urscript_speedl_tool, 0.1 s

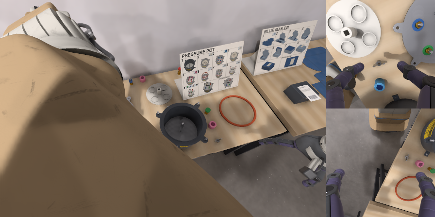R 370 455 76, 0 100 0, -57 0 82, 126, tips 0 -74 146, 0 74 147. L -259 661 223, 0 100 -1, 6 1 100, 60, tips 0 38 146, 0 -38 147. Base. Head 55 60. Camera 803, 0 87 50, 100 0 0

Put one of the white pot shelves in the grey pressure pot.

speedl(in_tool([0.000, 0.000, 0.000, 0.00, 0.00, 0.00]), a=5) # right
rq_move(0) # right
set_thumb([0.000, 0.000, 0.000]) # right
set_index([0.000, 0.000, 0.000]) # right
speedl(in_tool([0.086, -0.069, 0.023, 0.01, 0.00, -0.68]), a=5) # left
rq_move(133) # left
set_thumb([0.000, 0.000, 0.000]) # left
set_index([0.000, 0.000, 0.000]) # left
set_base([0.000, 0.000, 0.00])
set_head([0.00, 0.00])
